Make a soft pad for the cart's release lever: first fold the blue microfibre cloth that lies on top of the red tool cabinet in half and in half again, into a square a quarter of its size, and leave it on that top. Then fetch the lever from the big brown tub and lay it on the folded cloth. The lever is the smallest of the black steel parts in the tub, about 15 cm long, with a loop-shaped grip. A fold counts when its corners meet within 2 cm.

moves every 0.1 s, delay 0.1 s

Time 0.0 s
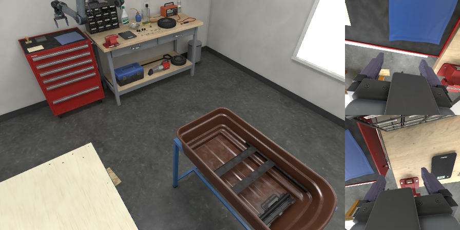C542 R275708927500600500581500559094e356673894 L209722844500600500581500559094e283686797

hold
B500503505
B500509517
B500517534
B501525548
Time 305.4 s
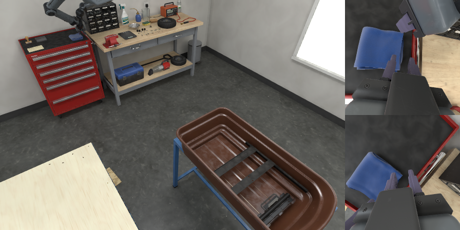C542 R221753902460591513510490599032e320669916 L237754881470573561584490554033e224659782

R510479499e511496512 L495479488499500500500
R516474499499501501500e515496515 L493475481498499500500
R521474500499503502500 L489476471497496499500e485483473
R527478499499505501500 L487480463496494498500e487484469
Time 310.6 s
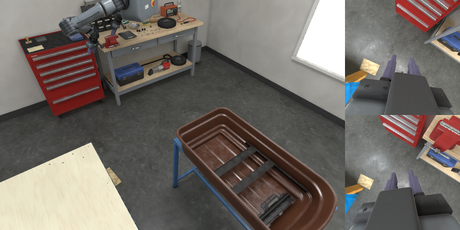C542 R354720788452587509520500598032e442663834 L323725702459588524551500586033e334636613

B473519519
B468523523
B464526527
B459529530
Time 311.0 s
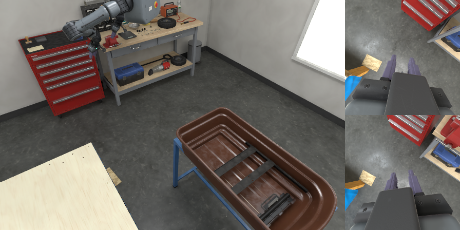C542 R356720774452588507515500599032e442664822 L330725687458588522547500588033e347636596

B455532532
B452534535
B449536537
B446538539
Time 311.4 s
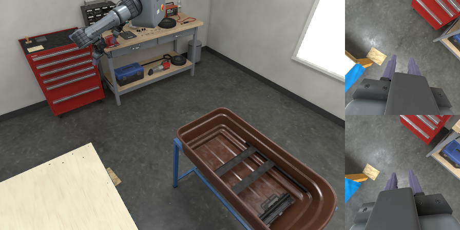C542 R364720742452588502504500600032e444664801 L347725652456588517537500593033e372636567

B444539541
B443539542
B443539541
B443540541
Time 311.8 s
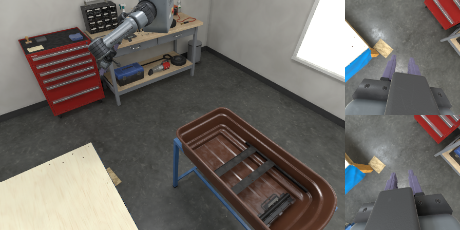C542 R377720707452588496491500600032e449664776 L372725616454588512525500597033e407636535

B443540541
B445539540
B447537539
B450535537
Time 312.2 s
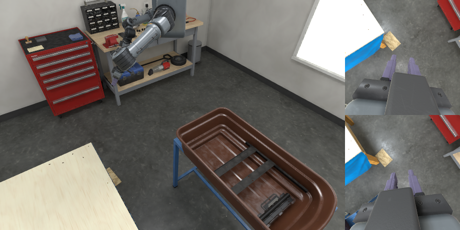C542 R393720678453588490480500598032e457664751 L397725586453588506514500599033e447635506

B452533535
B456531532
B460528529
B465525526
